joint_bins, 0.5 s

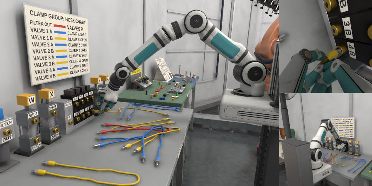R joints -22 44 85 -21 23 106, 755 239 56, 50 5 -87, 36 -92 15, 9, tips 0 -13 146, -20 7 93, 11 12 145, -1 7 146, 12 4 124. Torso joints 670. Base. Camera 121 1132 393, 41 -89 -22, -91 -42 1

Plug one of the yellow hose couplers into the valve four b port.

128 128 128 128 128 128 28 128 123 130 128 128 128 133 139 132 120 134 131 128 128 128 128 128 128 128
